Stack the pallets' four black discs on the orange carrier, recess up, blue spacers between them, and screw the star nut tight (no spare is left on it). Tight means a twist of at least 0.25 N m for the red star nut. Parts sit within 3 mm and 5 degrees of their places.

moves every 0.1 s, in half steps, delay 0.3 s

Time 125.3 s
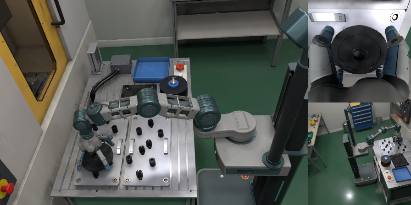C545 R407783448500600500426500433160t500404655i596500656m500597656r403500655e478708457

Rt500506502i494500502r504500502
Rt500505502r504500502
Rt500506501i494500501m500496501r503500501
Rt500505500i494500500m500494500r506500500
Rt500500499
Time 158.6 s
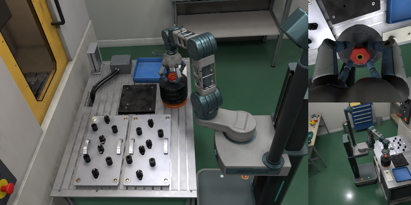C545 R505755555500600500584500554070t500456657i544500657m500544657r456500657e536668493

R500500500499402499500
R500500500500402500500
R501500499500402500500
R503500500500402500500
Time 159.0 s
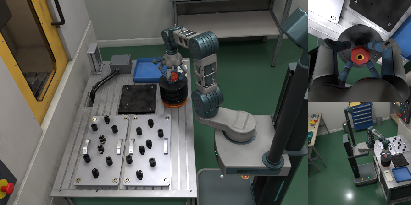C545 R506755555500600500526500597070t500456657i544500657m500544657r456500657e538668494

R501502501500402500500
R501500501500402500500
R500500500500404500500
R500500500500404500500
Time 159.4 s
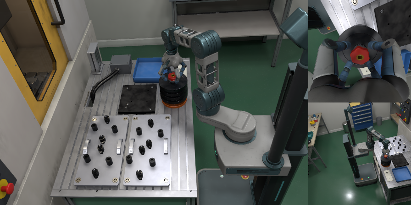C545 R506755555500600500454500589070t500456657i544500657m500544657r456500657e541667496

R501498501500402500500
R501498501500402500500
R501500501500402500500
R499500501500402500500
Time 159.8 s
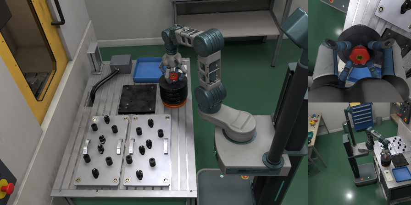C545 R506755555500600500407500536070t500456657i544500657m500544657r456500657e544667497

R499500501500402500500
R500500500500402500500
R500500500500402500500
R500500500500404500500
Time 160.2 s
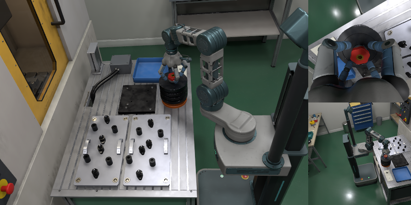C545 R506755555500600500407500463070t500456657i544500657m500544657r456500657e547667500

R500500500500412500500
R500500500500422500500
R499500501500440500500
R499500501500458500500
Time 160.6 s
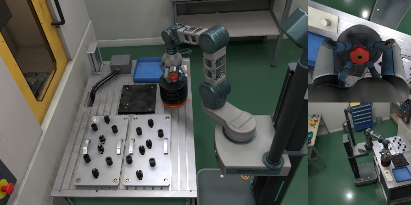C545 R506755555500600500456500410070t500456657i544500657m500544657r456500657e550667503

R500500500500478500500
hold
hold
Rt500504500i495500500m500496500r504500500
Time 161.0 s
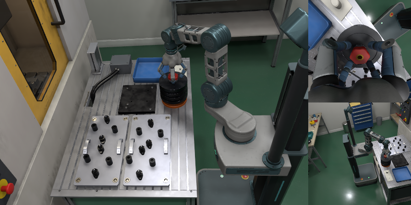C545 R506755555500600500501500400070t500456657i544500657m500544657r456500657e552667505

hold
Rt500505500i495500500m500496500
Rt500504500i495500500m500496500r504500500
Rt500504500i495500500m500496500
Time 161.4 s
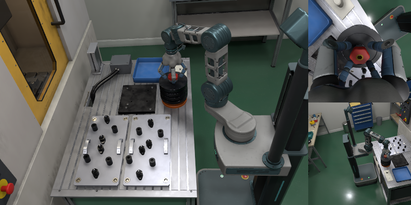C545 R506755555500600500504500400066t500458657i542500657m500543657r457500657e552667505

Rt500504500i495500500m500496500r504500500
Rt500504500i495500500m500496500
Rt500504500i495500500m500496500r503500500
Rt500504500i501500500m500501500r503500501
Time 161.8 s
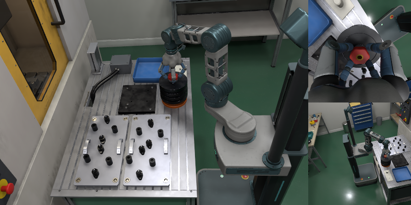C545 R506755555500600500504500400056t500463657i536500657m500538657r461500657e552667505

Rt500501500i498500499m500499500r499500500
Rt500507498i487500496m500488497r510500497
Rt500514494i475500490m500476491r521500491
Rt500520491i469500485m500469486r530500487
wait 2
R500498500501504501500t500518492
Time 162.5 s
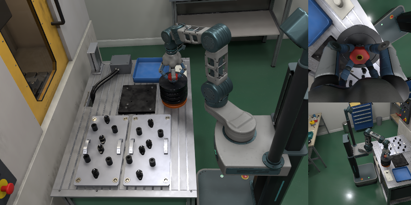C545 R506755555500600500504500400048t500467657i533500657m500535657r465500657e552667505

R500500500501516501500
R500500500500530500500
R500502500500544500500
R499502499500558500500
R499502499500568500500
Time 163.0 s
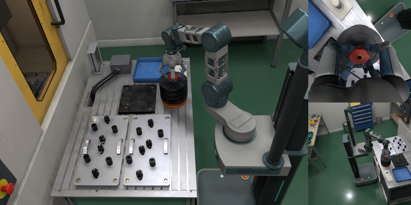C545 R506755555500600500496500400048t500468657i532500657m500534657r465500657e552667505

R499504499501574499500
R500502497501576499500
R500502497500578500500
R499502499500578500500
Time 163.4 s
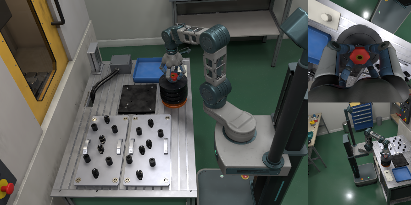C545 R506755555500600499453499412048t500468656i532500657m500534657r466500656e550667503

R499502499500576500500
R499502499500576500500
R499502499501576499500
R499502499501576499500
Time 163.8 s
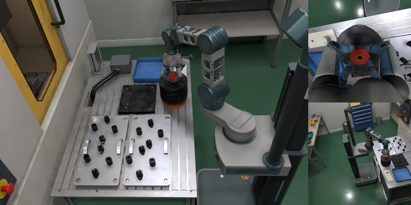C545 R506755555500600500412500453048t500468656i532500657m500534657r465500657e548667501

R499502499500576500500
R499502499500576500500
R497502497499576499500
R497502497499576499500
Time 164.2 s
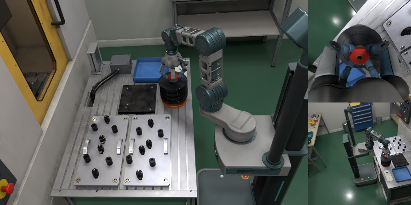C545 R506755555500600500400500508048t500468656i532500657m500534657r465500657e545667499

R497502497500576500500
R497502497500576500500
R497502500499576499500
R497502500499576499500
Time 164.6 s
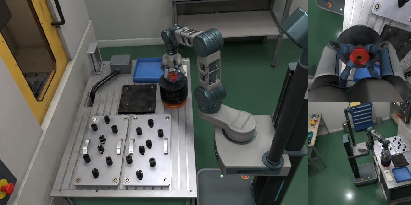C545 R506756555500600500420500561048t500468656i532500657m500534657r465500657e543667497

R497502500500576500500
R497502500500576500500
R497502500500576500500
R497502500500576500500
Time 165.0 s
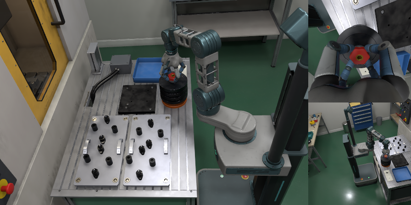C545 R505756555500600500466500594048t500468656i532500657m500534657r465500657e540667496

R497502500500576500500
R497502500500576500500
R497502500499576501500
R497502500499576501500
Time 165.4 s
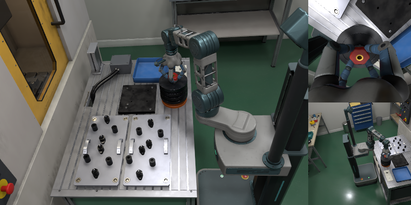C545 R505756555500600501523499597048t500468656i532500657m500534657r465500657e538668495

R497502500500576500500
R497502500500578500500
R499502501499576501500
R499502501499576501500
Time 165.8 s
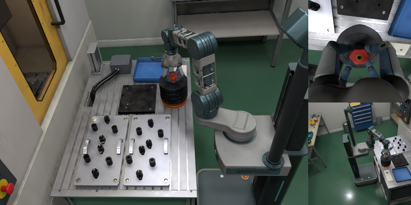C545 R505756555500600500572500569048t500468656i532500657m500534657r465500657e536668494

R499502501500576500500
R499502501500576500500
R499502501500572500500
R499502501500566500500
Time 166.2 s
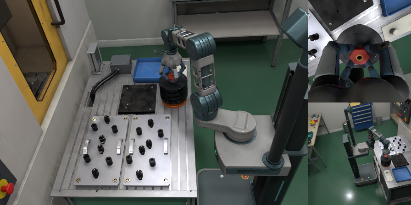C545 R505756555500600500598500519048t500468656i532500657m500534657r465500657e535668493

R499502501501554501500
R499502501501540501500
R499502501500524500500
R499502501500510500500
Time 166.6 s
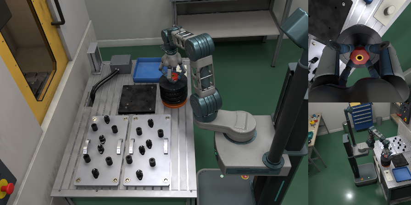C545 R505756555501600500595499467048t500468656i532500657m500534657r465500657e534669493

Rt500517493i471501486m500470486r528501487
hold
hold
Rt500510497i483501494m500483494r516501494
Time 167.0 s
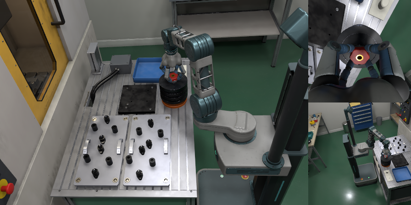C545 R506756555501600500588499453048t500468656i532500657m500534657r465500656e533669493

R499500501t500501500i498500500m500498500r502500500
R499500501500486500500t500498500i502500500m500502500r498500500
R497500500500468500500t500496500i504500500m500504500r496500500
R497500500500448503500t500491500i510500500m500508500r491500500
R499500499500432503500t500491500i511500499m500509499r491500500
R500500500500418500500i508500500m500506500r495500501
R499500499500406500500t500497500i503500500m500502500
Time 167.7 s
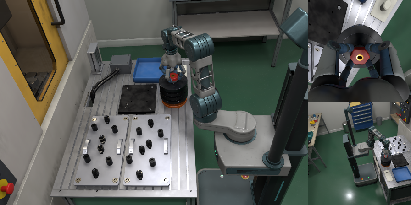C545 R505756555501600500593499463054t500465657i535500658m500538657r463500657e533669493

R499502499500402500500
R500500500500402500500
R500500500500402500500
R500500497500402500500
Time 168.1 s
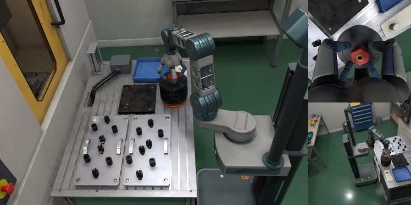C545 R505756555500600500598500522070t500456657i545500657m500545657r455500658e535668493

R500500497500402500500
R501500499500402500500
R501500499500402500500
R501500499500402500500
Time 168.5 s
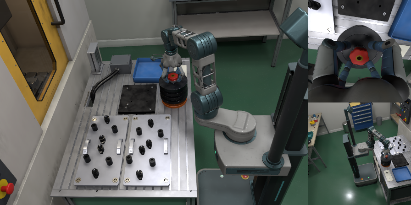C545 R505756555500600500558500582070t500456657i545500657m500545657r455500658e536668494

R501498499500402500500
R503500500499402499500
R503500500499402499500
R503500500500404500500
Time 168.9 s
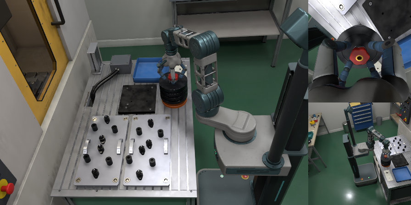C545 R505756555499600500488500599070t500456657i545500657m500545657r455500658e539667495

R503500500500404500500
R501500501500402500500
R500500500500402500500
R500500500500402500500
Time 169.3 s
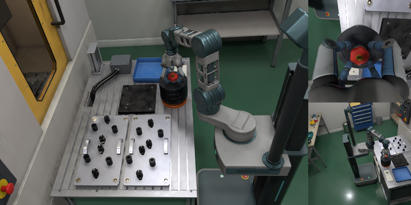C545 R506756555500600500424500565070t500456657i545500657m500545657r455500658e541667496

R501500501500402500500
R501500501500402500500
R501500501500402500500
R499498501500402500500
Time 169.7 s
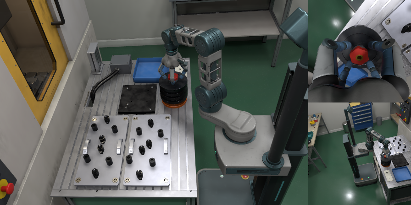C545 R506756555500600500400500497070t500456657i545500657m500545657r455500658e545667498

R499500501500402500500
R500500503500404500500
R500500500500412500500
R500500500500424500500
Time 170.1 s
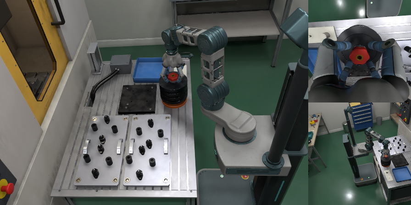C545 R506756555500600500428500431070t500456657i545500657m500545657r455500658e548667501

R500500500500442500500
R500500503500462500500
R499500501500480500500
hold
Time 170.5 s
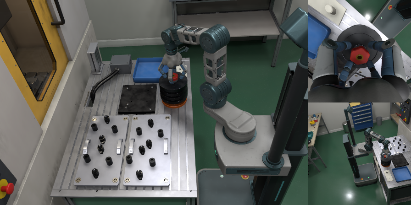C545 R506756555500600500485500401070t500456657i545500657m500545657r455500658e550667504

hold
Rt500504501i495500500m500495500r506500500
hold
Rt500504500i495500500m500495500r506500500
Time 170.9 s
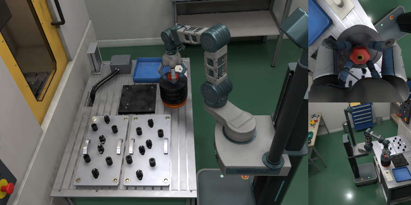C545 R506756555501600500504500400070t500456657i545500657m500545657r455500658e551667505

Rt500506500i495500500m500495500r506500500
Ri495500500m500495500r506500500
Rt500505500i495500500m500495500r506500500
Rt500505500i495500500m500495500r501500500
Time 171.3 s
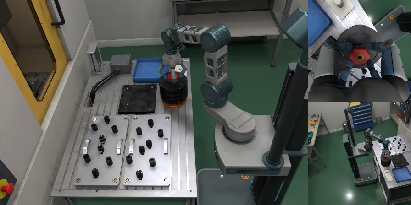C545 R506756555501600500504500400062t500459658i540500657m500540657r461500658e551667505

Rt500505500i495500500m500501500
Rt500503499i495500499m500495499r508500498
Rt500510496i484500494m500482494r520500493
Rt500517492i473500487m500471487r531500486
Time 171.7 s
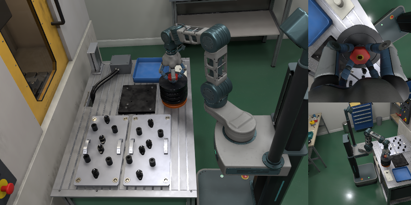C545 R506756555501600500504500400052t500466658i535500658m500536658r464500658e551667505

Rt500519491i470500485m500468485r533500484
hold
Ri471500486
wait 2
R500498500501506501500
R501500499501514501500
R501500499500526500500
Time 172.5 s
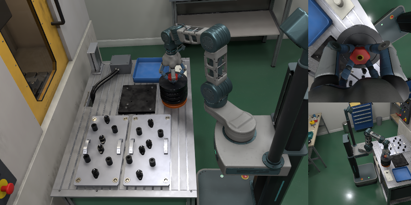C545 R506756555500600500504500400048t500468657i533500657m500535657r467500658e551667505

R501502499500538500500
R501502499500548500500
R501502499500556500500
R501504499500562500500
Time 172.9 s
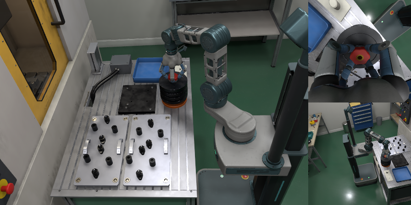C545 R506756555500600500490500401048t500468656i533500657m500535657r466500658e551667504

R501502499501562499500
R501502499501562499500
R501502499500562500500
R501502499500564500500
